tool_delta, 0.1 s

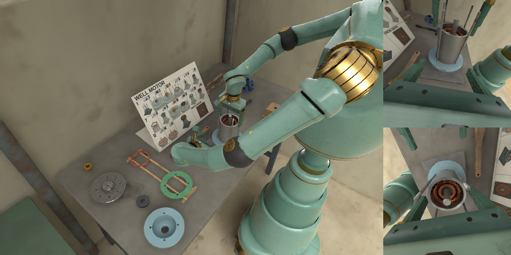R 163 770 830, 0 100 0, -77 0 64, 100. L 82 819 740, 60 40 69, 75 0 -66, 100. Base. Camera 952, -1 70 71, 100 1 0

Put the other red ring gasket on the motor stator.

R501501500500500500500 L500500500
